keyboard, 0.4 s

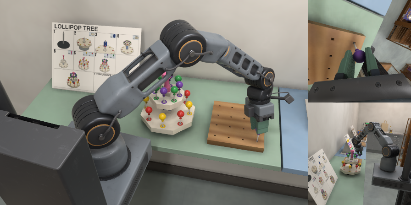R 315 801 736, 8 95 -30, 25 -31 -92, 26. Base. Camera 894, -4 67 74, 100 6 0

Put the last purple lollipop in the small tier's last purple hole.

> a43 r57 w3 q4 j1 x6
